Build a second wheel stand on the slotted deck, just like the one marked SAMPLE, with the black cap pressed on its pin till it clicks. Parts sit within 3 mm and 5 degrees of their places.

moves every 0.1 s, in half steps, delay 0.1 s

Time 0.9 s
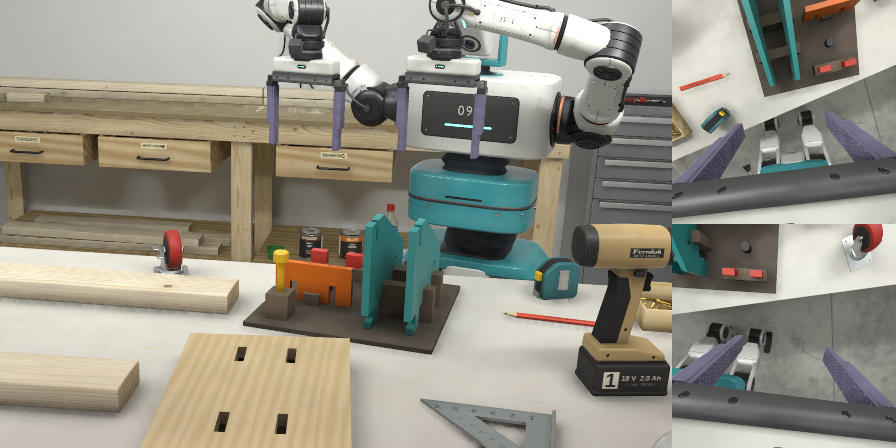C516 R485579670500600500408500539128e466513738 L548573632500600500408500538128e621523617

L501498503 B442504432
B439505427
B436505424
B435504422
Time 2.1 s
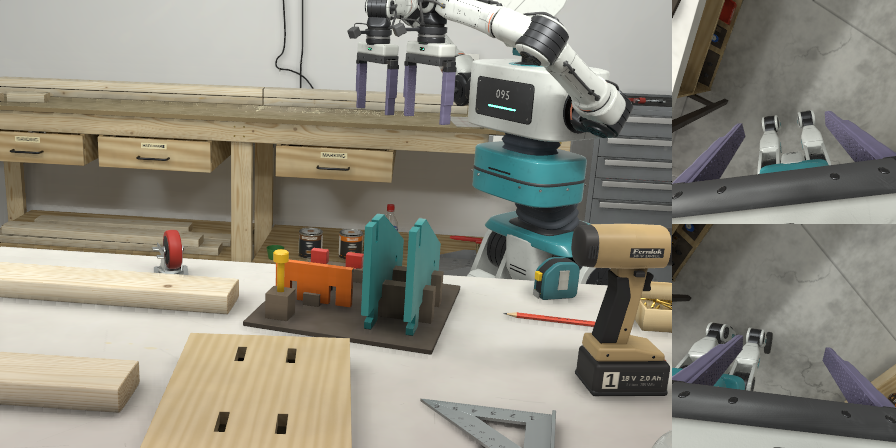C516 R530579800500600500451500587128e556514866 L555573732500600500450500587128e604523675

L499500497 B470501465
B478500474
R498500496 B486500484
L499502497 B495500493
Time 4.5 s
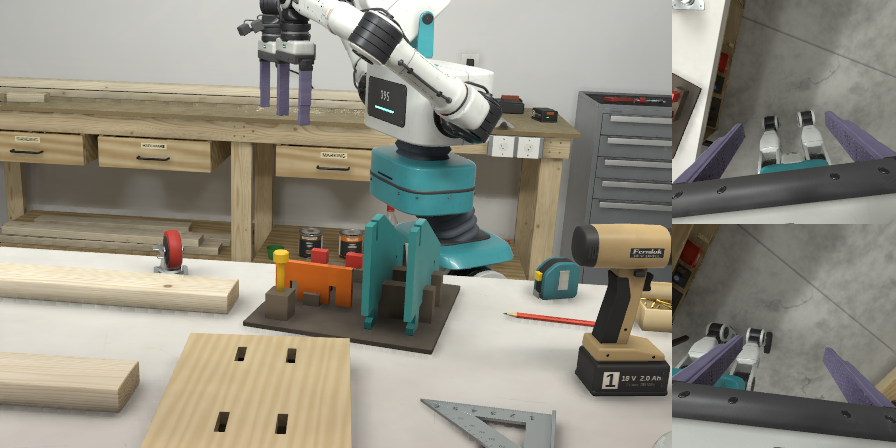C516 R457579782500600500462500593128e499513848 L473573710500600500462500593128e518523652

B571499497
B570500497
B568500497
B566500498
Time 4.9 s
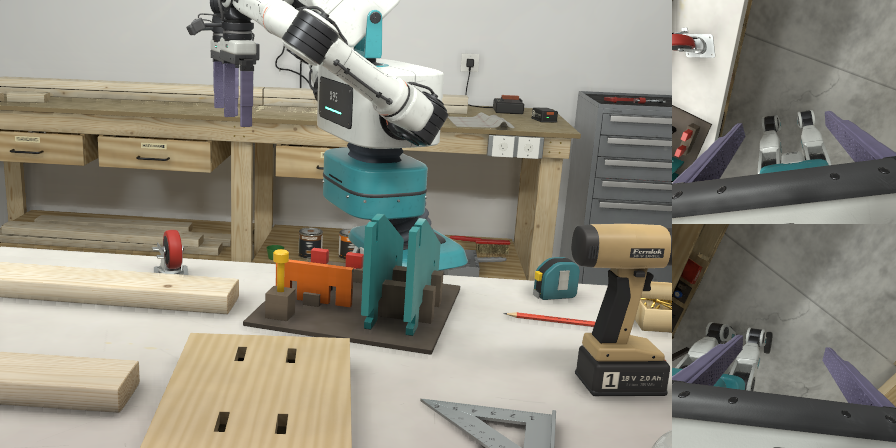C516 R427579771500600500463500593128e471513836 L443573700500600500463500593128e488523640

B564500498
B561500498
B558500498
B554500498
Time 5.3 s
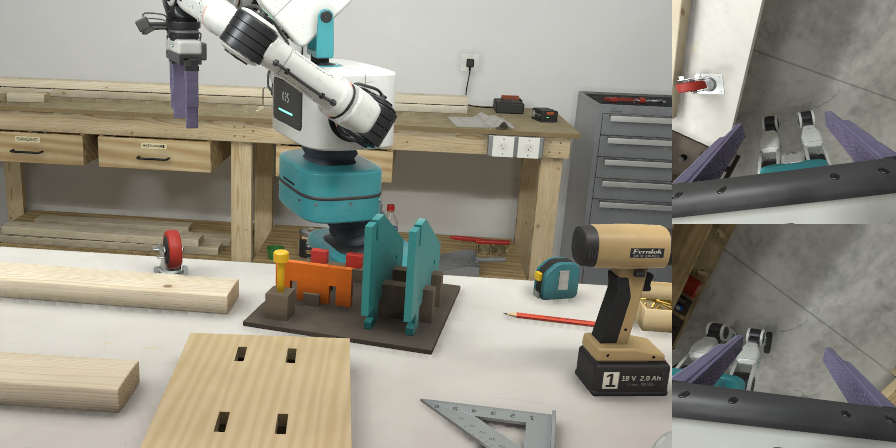C516 R401579762500600500464500593128e445513826 L417573690500600500464500593128e461523630

B550500498
B545500498
B540500498
B535500498
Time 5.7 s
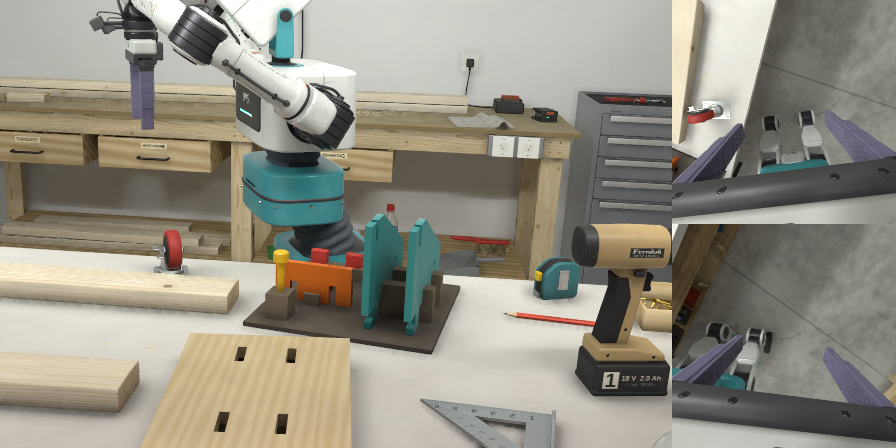C516 R381579754500600500464500593128e424513818 L397573682500600500464500593128e439523622

B530500499
B525500499
B519500499
B513500500
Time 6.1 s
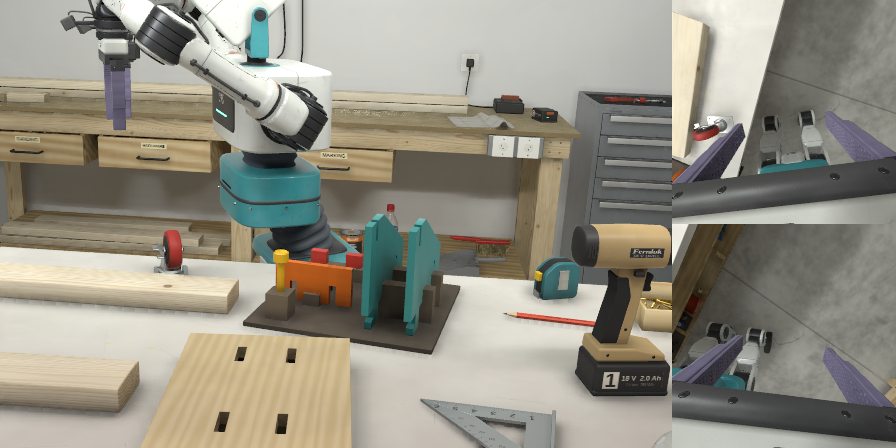C516 R370579750500600500465500594128e412513814 L385573678500600500465500594128e426523617

B507500500
B502500501
B500500505
B500500510
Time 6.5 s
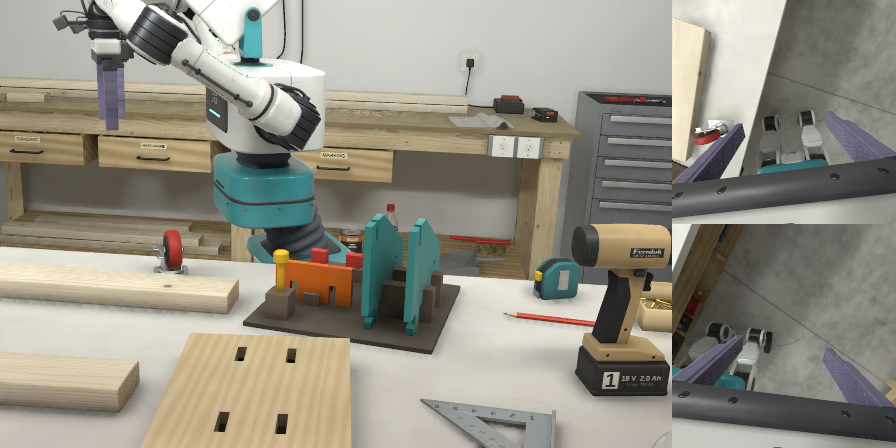C516 R367579749500600500465500593128e408513812 L382573677500600500464500593128e422523616

B501500516
B501500522
B501500527
L501500498 B502500532
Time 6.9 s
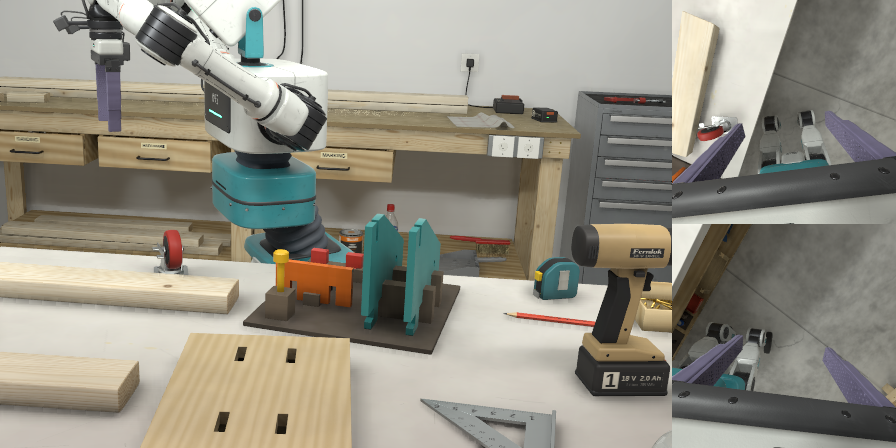C516 R365579743500600500459500591128e403513809 L384573672500600500459500591128e426523614

R499500497 B502500538
B502500543
B502500547
B502500552
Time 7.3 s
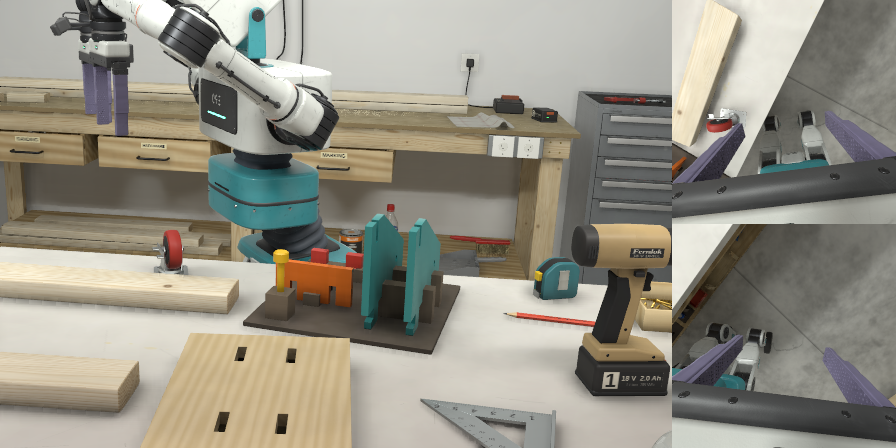C516 R361579729500600500448500586128e392513800 L389573661500600500448500586128e437523609

B502500556
B503500560
L501500498 B503500564
B503500568
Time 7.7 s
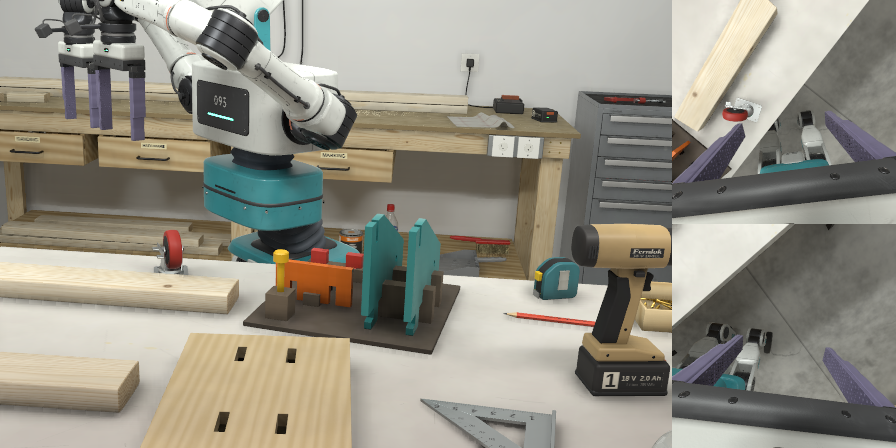C516 R358579709500600500434500575128e376513785 L397573647500600500434500575128e454523604

B503500571
B503500574
B503501577
B503501579
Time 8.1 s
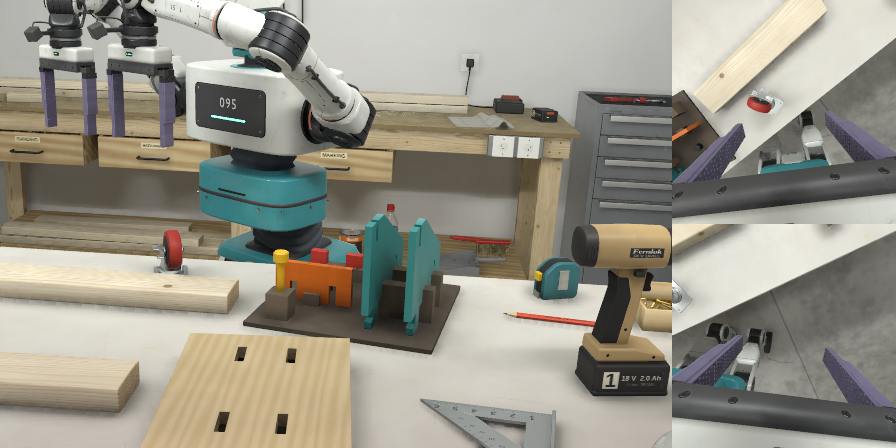C516 R359579684500600500419500558128e360513762 L412573632500600500419500558128e476523603

R501500498 B504500580
B504500581
B503500582
B503500583
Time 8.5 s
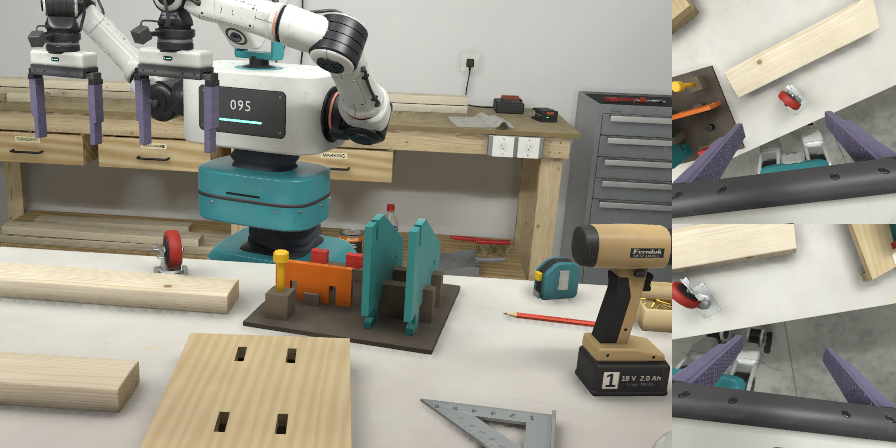C516 R368579656500600500407500536128e349513732 L431573619500600500407500536128e501523607

B504500584
B504500584
B503501583
B503501582
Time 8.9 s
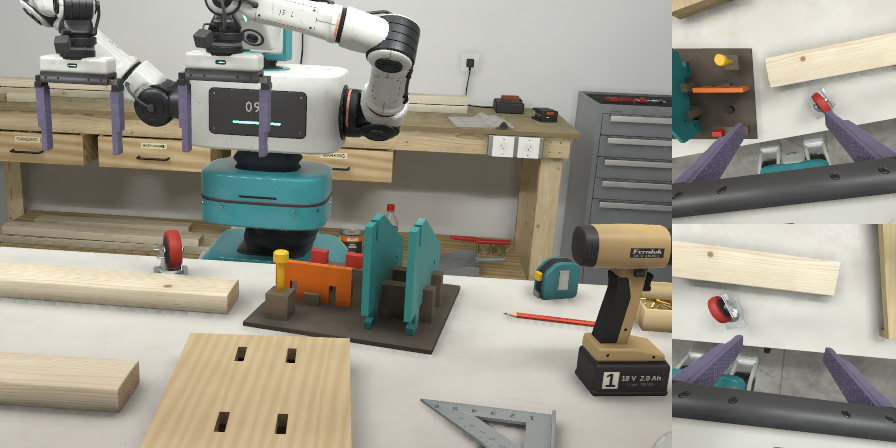C516 R384579631500600500401500511128e346513700 L455573611500600500401500511128e525523617

B504500581
B504500579
B503500577
B503500575
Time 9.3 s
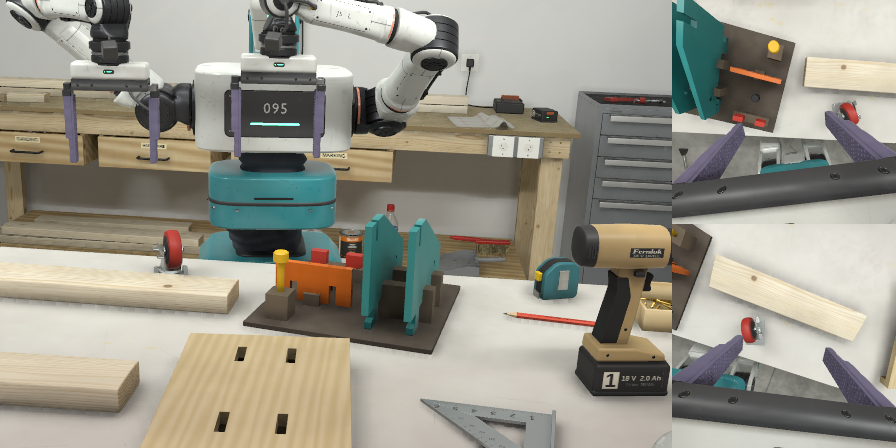C516 R404579611500600500401500486128e351513668 L478573610500600500401500486128e545523633

B503500572
B503500569
B503500565
B503500562
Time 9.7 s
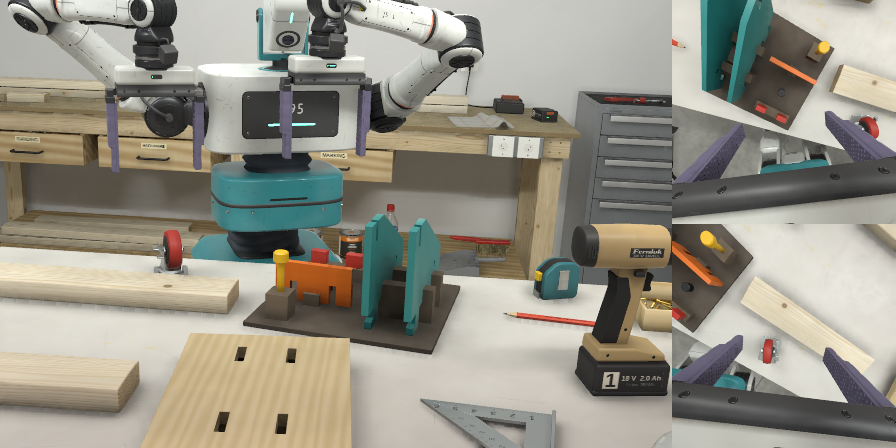C516 R426579598500600500406500465128e362513642 L498573614500600500406500465128e558523651

B502501558
B502501554
B502500549
B502500544
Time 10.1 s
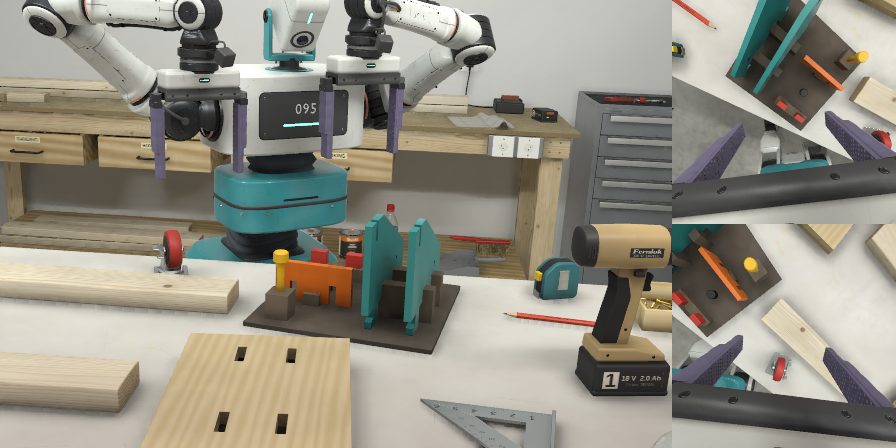C516 R446579592500600500414500449128e375513623 L514573620500600500414500449128e567523668

R498500499 L498500499 B502500539
B502500534
B501500529
R497500501 L498500499 B501500524
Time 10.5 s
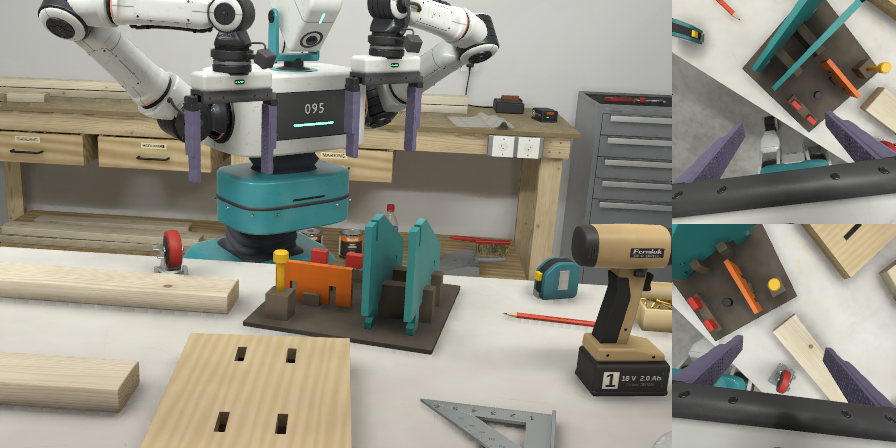C516 R459579590500600500421500439128e386513612 L523573625500600500421500439128e570523680

B501500518
L498500499 B500500512
B500500507
hold
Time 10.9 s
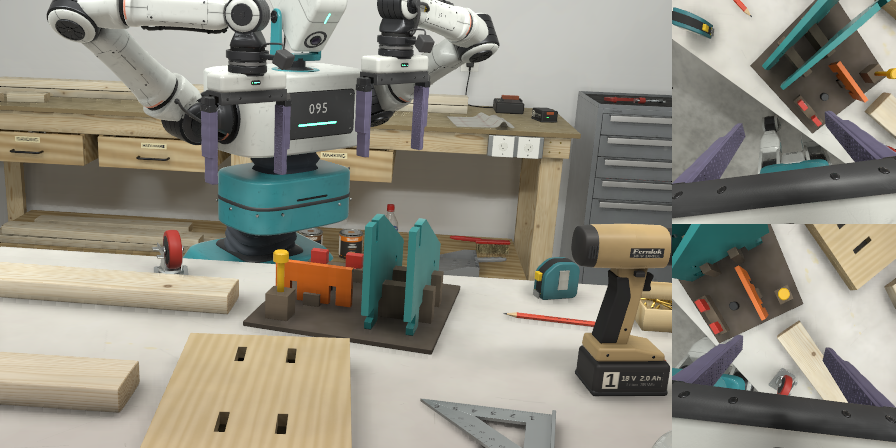C516 R464579589500600500424500435128e391513606 L527573628500600500424500435128e571523686

hold
hold
hold
R500500500500500500460 L509500520
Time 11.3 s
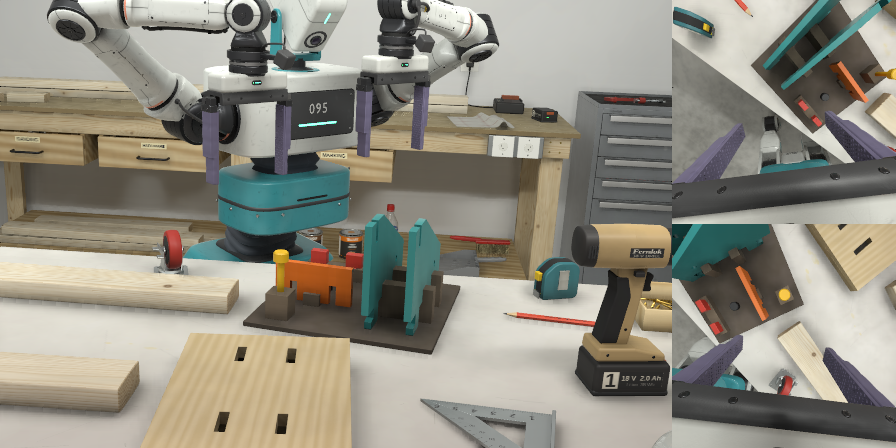C516 R464579589500600500424500435128e391513606 L527573628500600500424500435128e571523686

R500500500500500500460 L518500542500500500460
R502500501500500500460 L530506569500500500460
R500500500500500500460 L538512590500500500460
R500500500500500500460 L542516602
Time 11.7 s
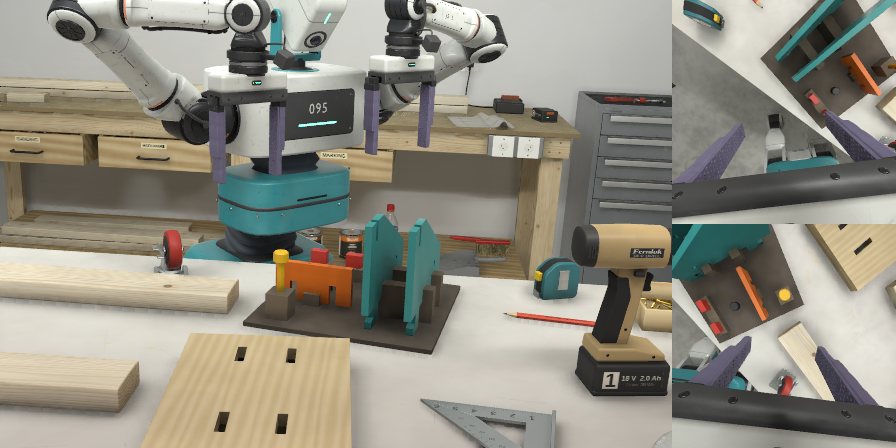C516 R464579589500600500424500435092e391513606 L532574639500600499424500435122e577524693

R500500500500500500460 L542520609502500501460e550520597
R500500500500500500477 L544520610503500499460e543522605
L543520608503500499475e536530605
L537520594e527534593
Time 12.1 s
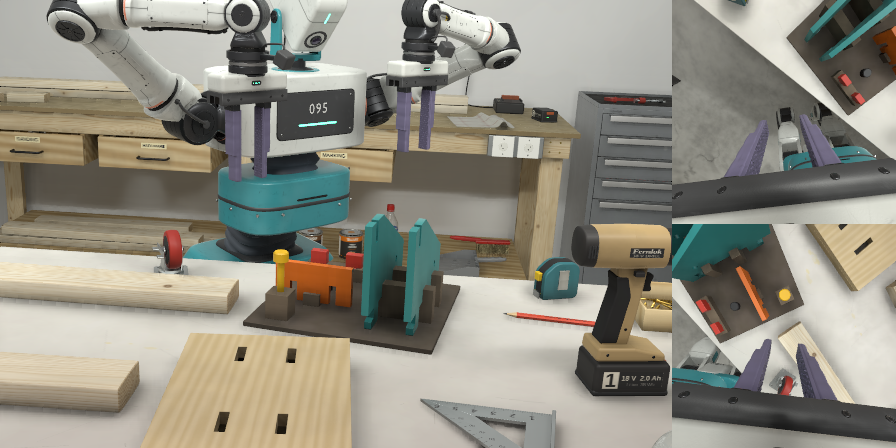C516 R464579589500600500424501435040e391514606 L542579662501600499424499435046e589528715

L531520579e518532580
R500500500 L523518557
L514514537
L507508519
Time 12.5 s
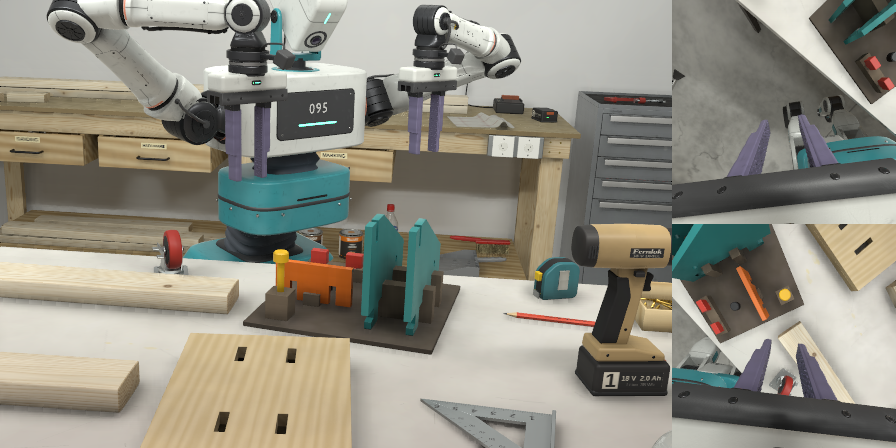C516 R464579589500600500424500435040e391514606 L548583678500600499424499435046e594536733

hold
hold
hold
hold
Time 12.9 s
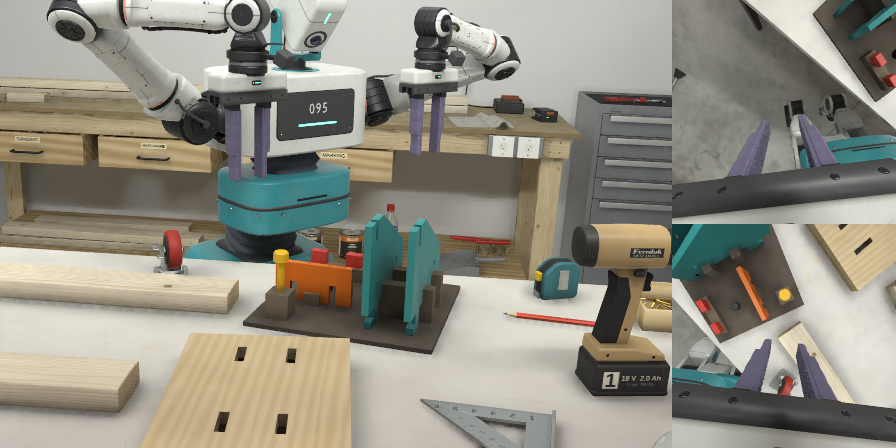C516 R464579589500600500424500435040e391513606 L549583679500600500424500435046e594537735

R498500499500502500500
R493498496498504499500
R488496493499506497500
R485496490500510496500
R481498488502512494500e476514508
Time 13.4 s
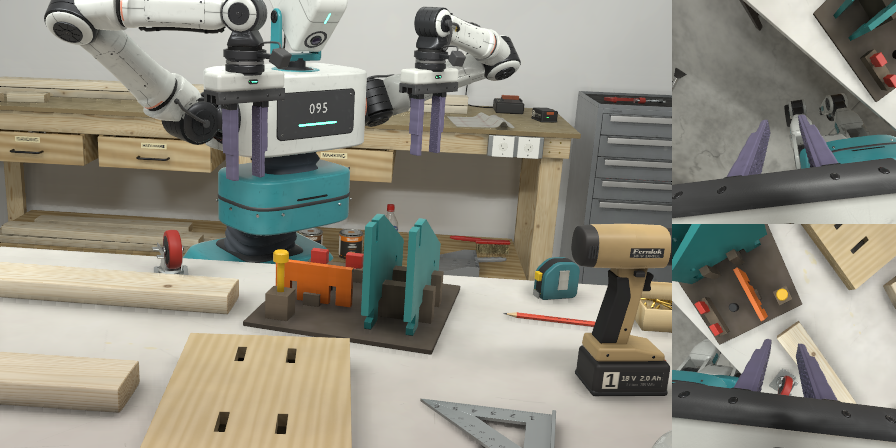C516 R463579589501600500422501437040e389515607 L549583679500600500424500435046e594537735

R478498486502514494500e471514512
R475496487502516494500e469520511
R474498486503516492500e466528509
R472502487504518490500e461534509
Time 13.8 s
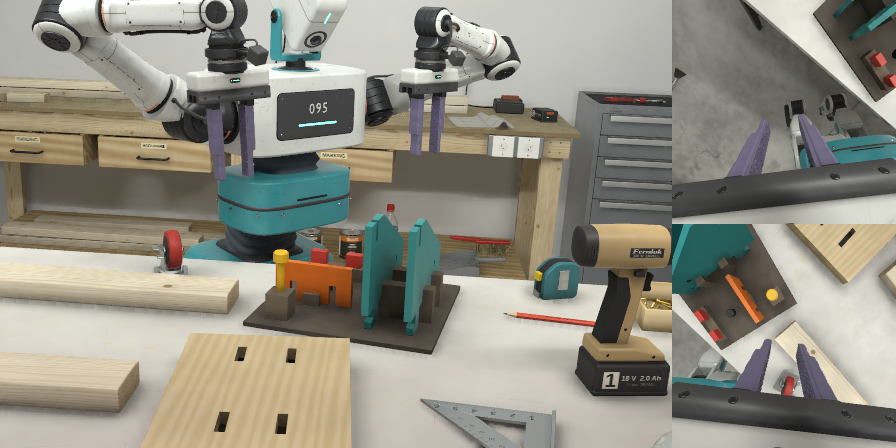C516 R458578586506600501416506446040e383519609 L549583679500600500424500435046e594537735

R474504488505520489500e462540507
R476508490505518489500e464544505
R478510491507516488500e466548502
R483514494509516489500e471552498
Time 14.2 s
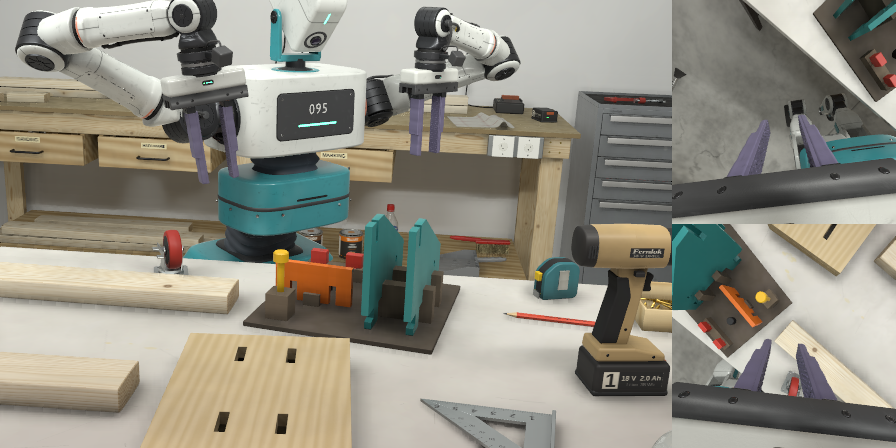C516 R452579583516599503410516459040e374528610 L549583679500600500424500435046e594537735

R488518497509516489500e475558494
R496520500510512488500e480562490
R503520502512510489500e488560485
R511522505511508490500e497562479
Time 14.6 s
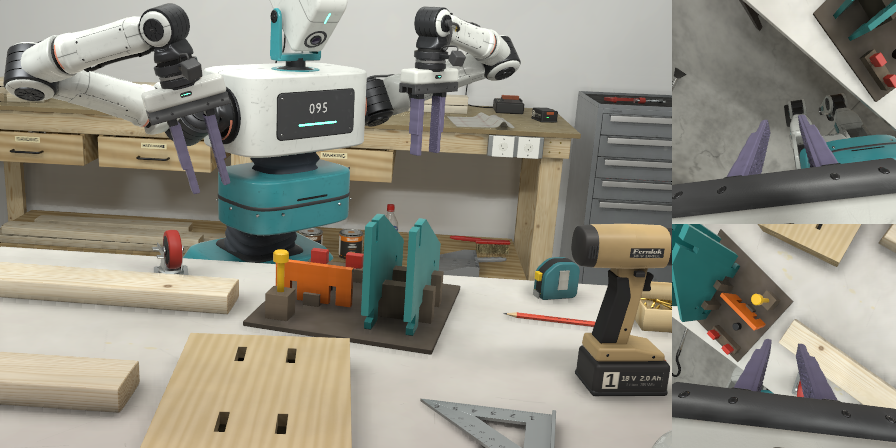C516 R450583582526596508408528471040e368542609 L549583679500600500424500435046e594537735

R517522506511504490500e505564473
R524520510511500493500e514558466
R532518513510498495500e522550462
R536516513507496497500e528544459
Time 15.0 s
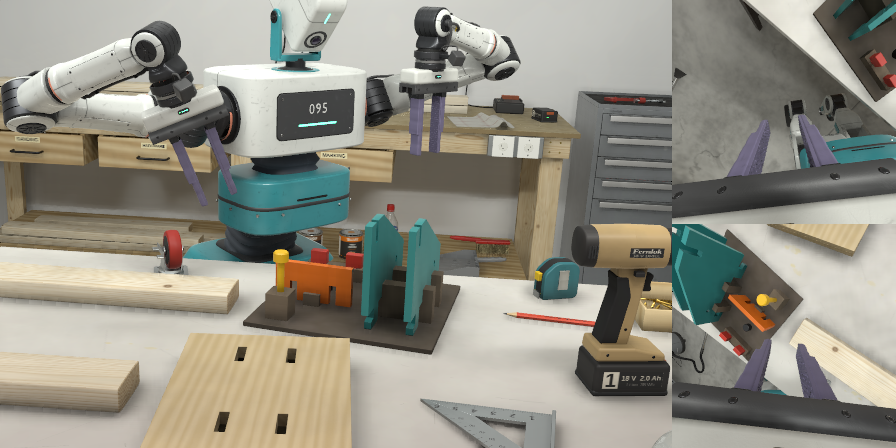C516 R454587584534593515410537477040e369555603 L549583679500600500424500435046e594537735

R540512516506492499500e538540455
R543508518503490502500e545530455 Le500500500
R544504516501490503500e549518455
R546500517497490505500e554506456 Le500500500
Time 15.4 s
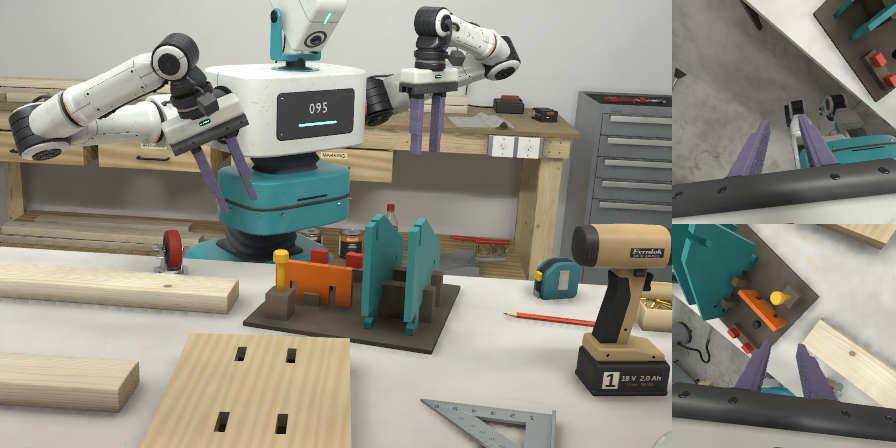C516 R462590587534592521411539474040e376563594 L549583679500600500424500435046e594537735

R542500517495490508500e553496460 Le500500500
R535496515490490508500e552486466 Le500502500
R532494513489490510500e551480471
R529494511488492511500e549472474
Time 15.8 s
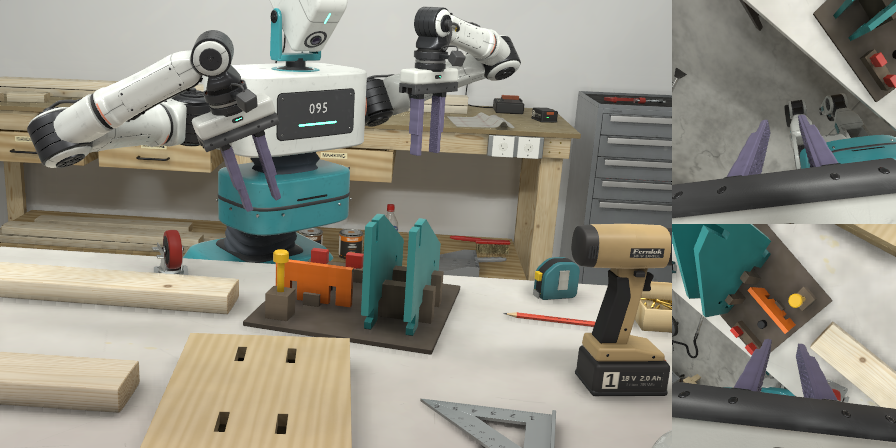C516 R472590590527594520412532466040e388563585 L549583679501600500424500435046e594537735

R526492507485492512500e547468478
R520490506483494513500e541462483
R517490503481496512500e538460488
R513490501482498510500e535460494
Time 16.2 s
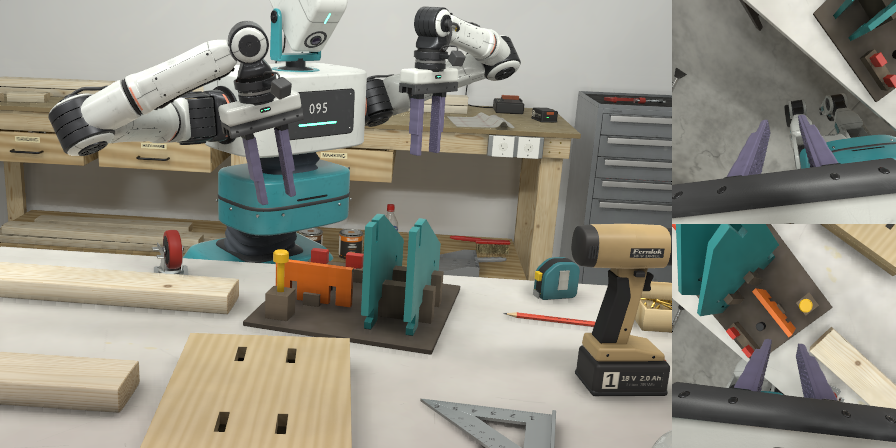C516 R477588592516598510411519458040e399556580 L549583679500600500424500435046e594537735

R511488497484498511500e531460496
R508488495485500509500e529462499
R506488494485500509500e521464501
R503490495486500508500e519468503
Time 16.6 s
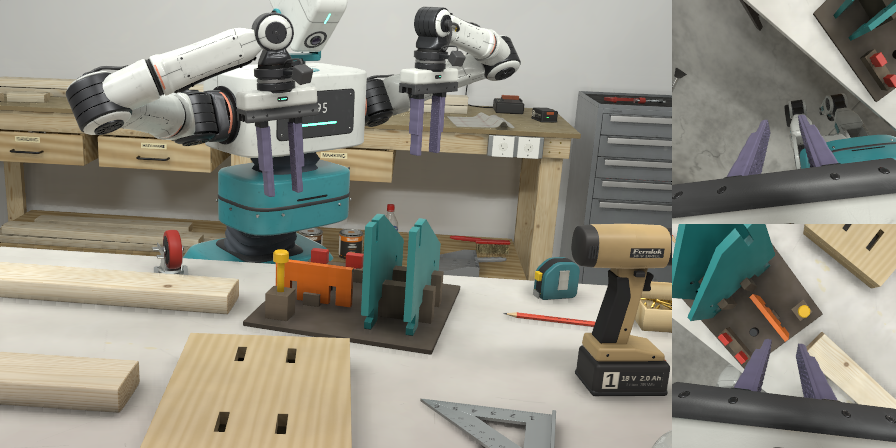C516 R480586592508600497411506455040e407547579 L549583679500600500424500435046e594537735

R502490497487502506500e515474502
R500492496490502505500e510478504
R500494496493500503500e507484504
R499496497496500502500
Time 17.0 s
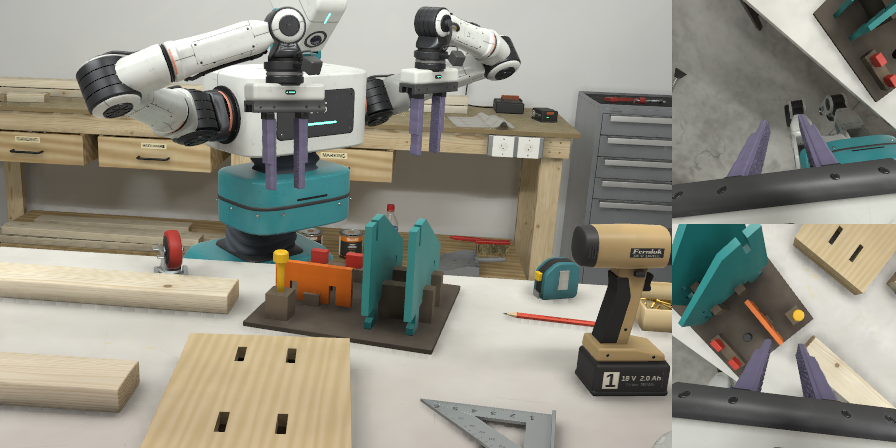C516 R480583591502599487410496456040e410541579 L549583679500600500424500435046e594537735

R501498498497500501500
hold
R500500500
hold
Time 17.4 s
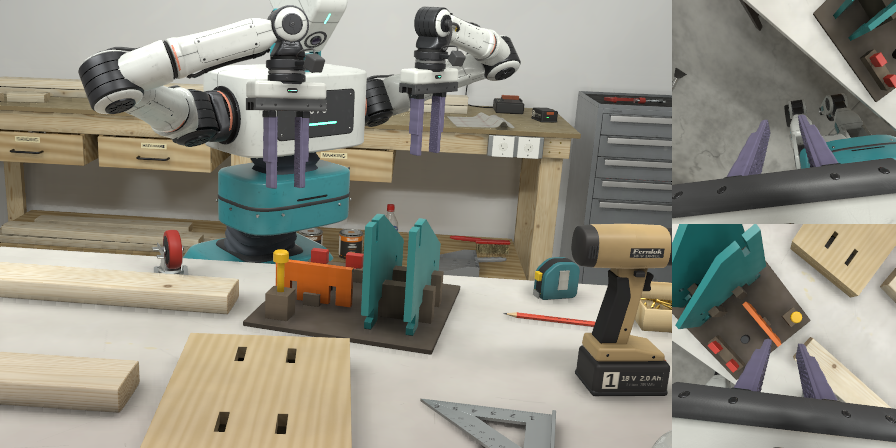C516 R480583590502599485411495456040e411539580 L549583679500600500424500435046e594537735

hold
R524504503497508498500e517478503
R553508505492518495500e542462505
R585514508482534491500e581458503
R604522511471548489500e618454511
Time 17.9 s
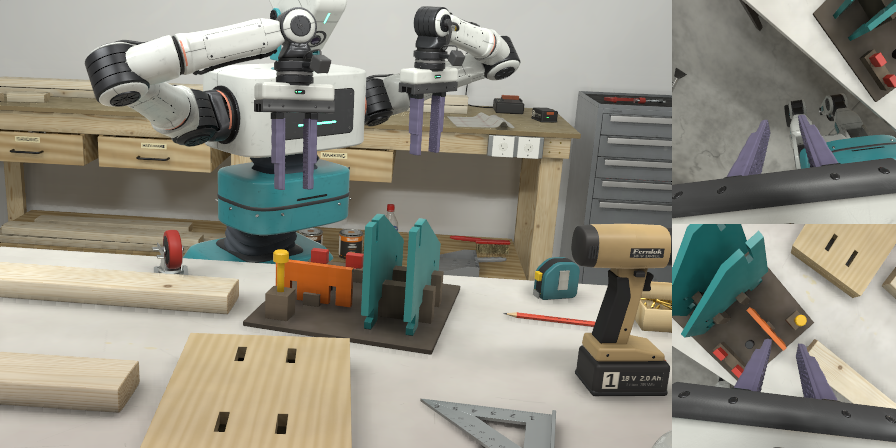C516 R486584591502598482408495462040e415535580 L549583679501600500424500435046e594537735

R615524513464558489500
R616524514461562490500
R606524512465554492500e654456571
R587522508472542496500e629470576
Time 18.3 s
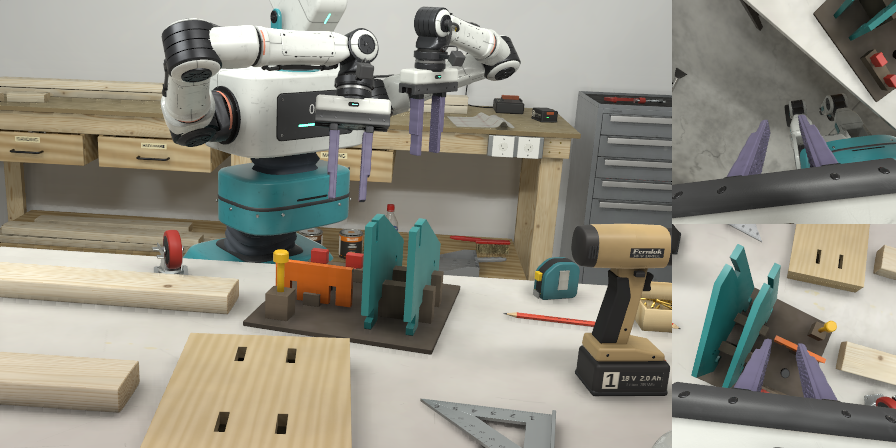C516 R510589593495591458400496504040e447525586 L549583679501600500424500435046e594537735

R565518505481528497500e591486562
R543516503489516498500e554490546
R522508499e525492525
hold
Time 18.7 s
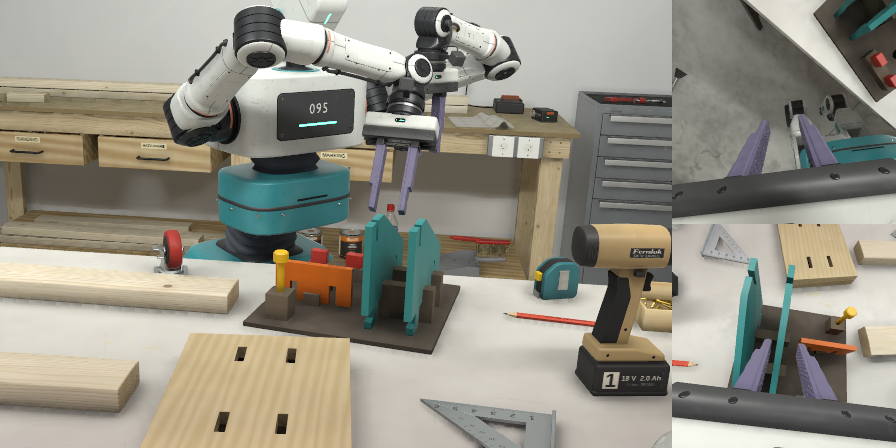C516 R525593594484583447404499529040e469521600 L549583679501600500424500435046e594537735

hold
hold
R498514492
R494530480
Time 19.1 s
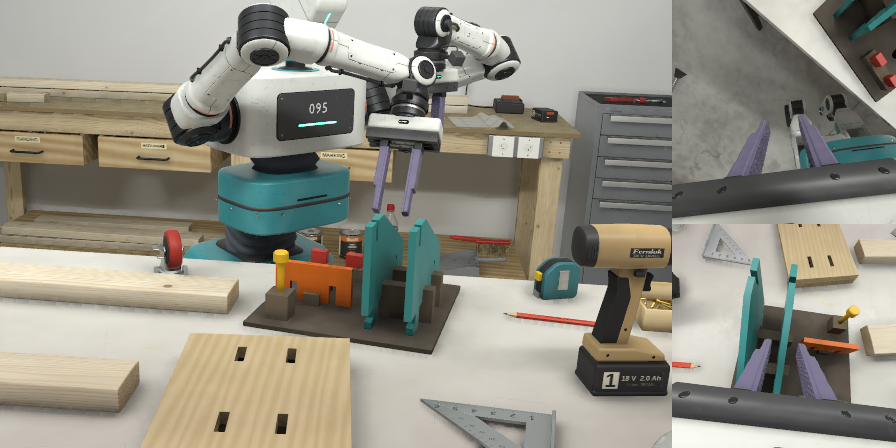C516 R526593594484583446404500529040e470520600 L549583679500600500424500435046e594537735

R490544470
R491552466
R490556463
R489556465
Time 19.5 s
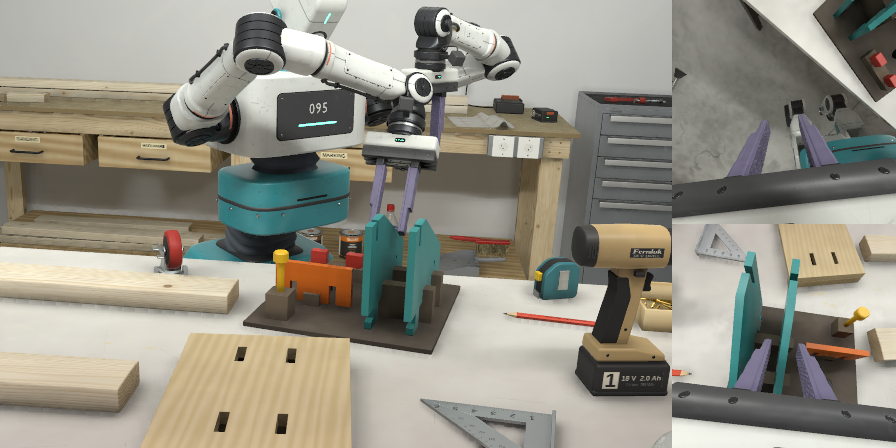C516 R524602588484583446404500528040e469524596 L549583679500600500424500435046e594537735

R492544471
R494532480500500500460
R497518489
hold
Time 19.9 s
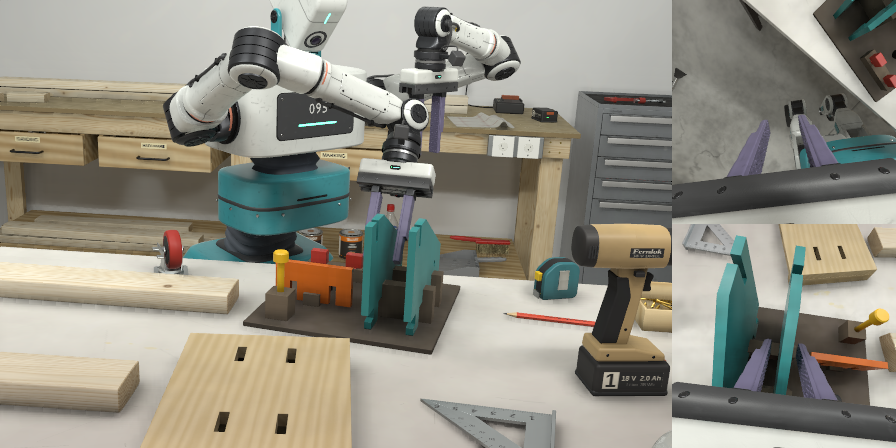C516 R522612582484583447404500529040e468530592 L549583679500600500424500435046e594537735

hold
hold
hold
R500494500
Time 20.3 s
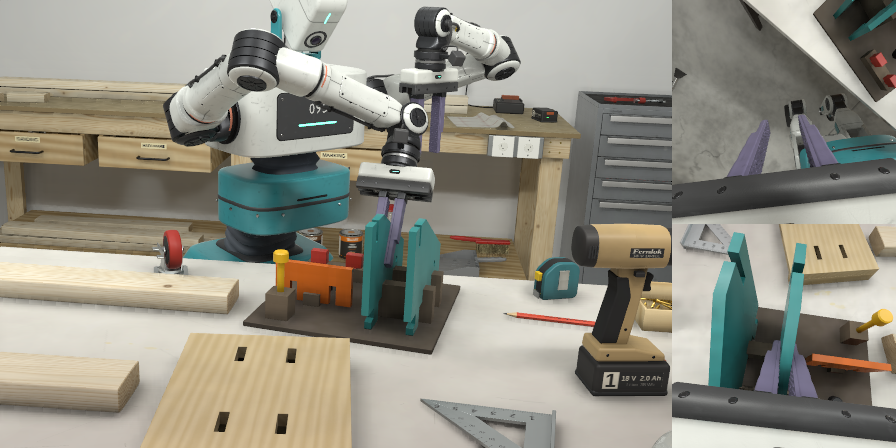C516 R522613581484583446404500529012e467530592 L549583679500600500424500435046e594537735

R500474500
R500450500
R497424493
R492410483e466458509
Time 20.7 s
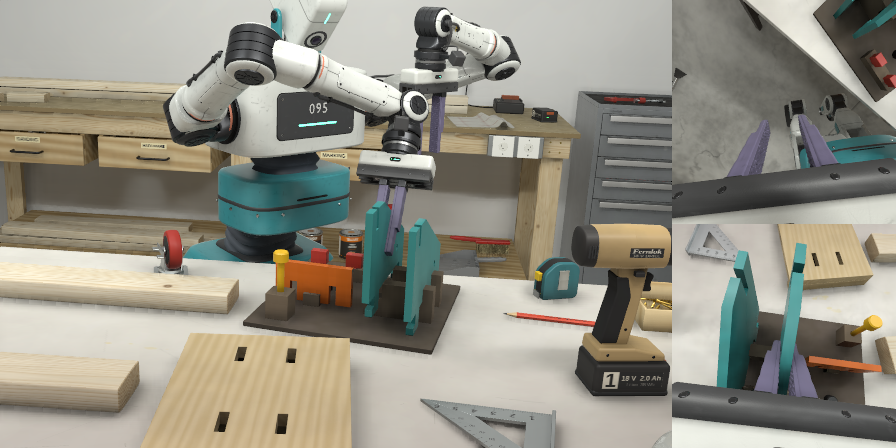C516 R522606581484583447404500528012e466528592 L549583679500600500424500435046e594537735

R478416460
R467432437
R457454411500498500500
R448472394500494500500
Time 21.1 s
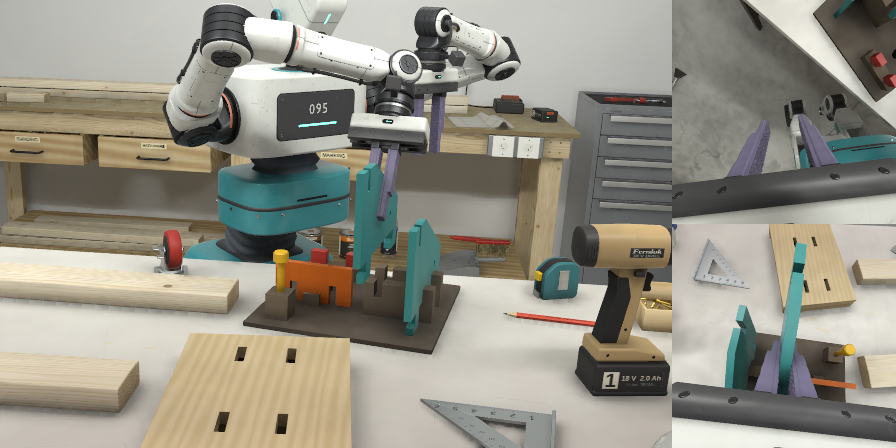C516 R516589570485583447404500528012e456521592 L549583679500600500424500435046e594537735

R444488387500492500500
R444498387500492500500e425518472
R443506388498490499500e429520477
R443510388497488501500e432524481
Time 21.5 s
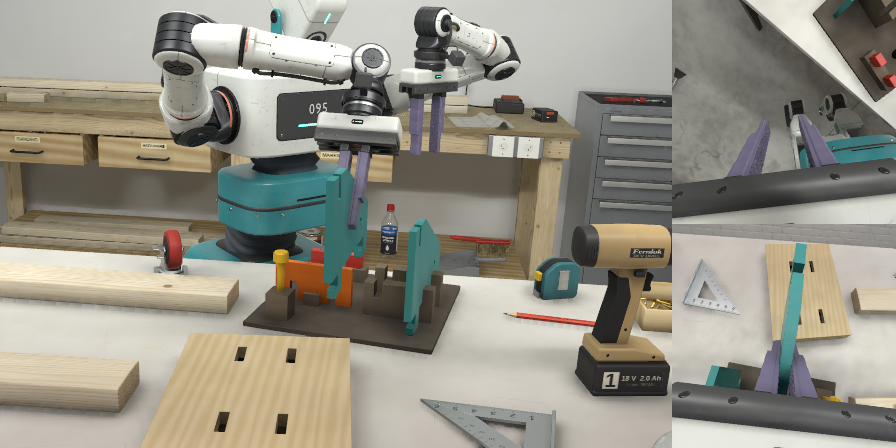C516 R503587545488584447402500522012e439524585 L549583679500600500424500435046e594537735

R443514388499488502500e438530482
R442516390500488500500e446532485
R442518390498488499500e451532488
R442518390497488501500
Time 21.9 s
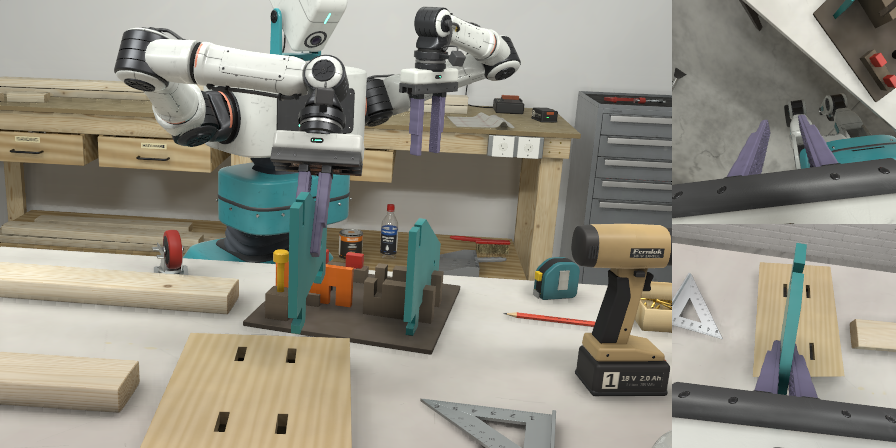C516 R490591520493584446401500512012e425530581 L549583679500600500424500435046e594537735

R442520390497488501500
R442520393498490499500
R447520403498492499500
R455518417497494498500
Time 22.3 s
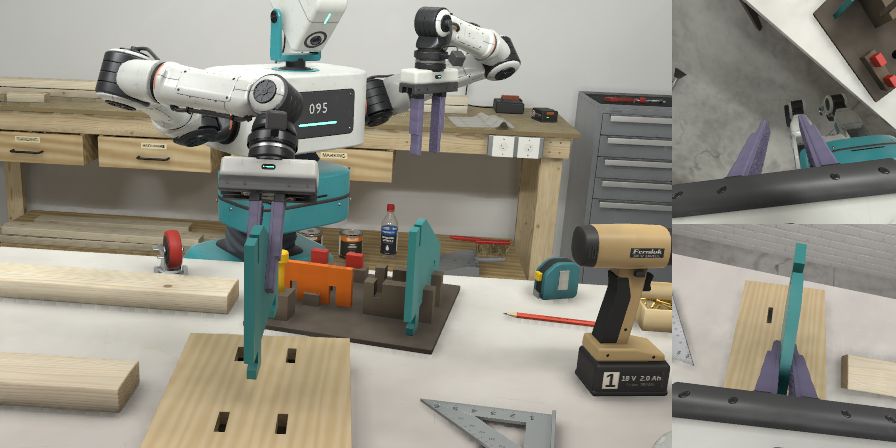C516 R476596497498584445400500504012e418538579 L549583679500600500424500435046e594537735

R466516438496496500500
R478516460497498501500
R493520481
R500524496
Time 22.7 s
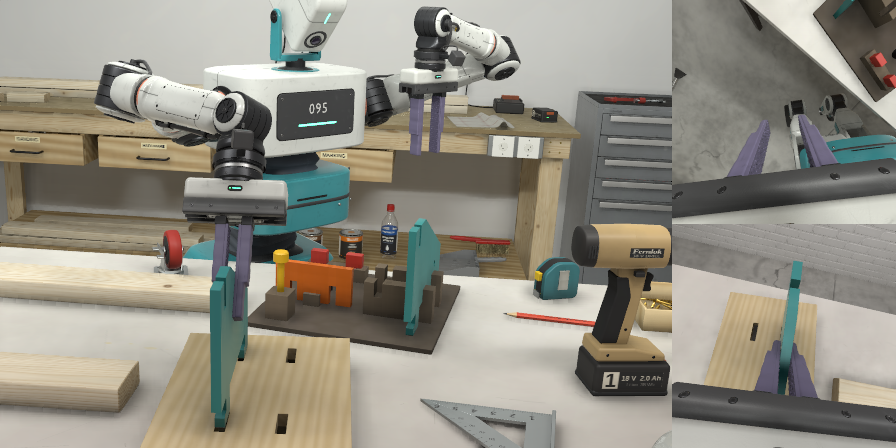C516 R469600485500583444400500501012e417543577 L549583679500600500424500435046e594537735

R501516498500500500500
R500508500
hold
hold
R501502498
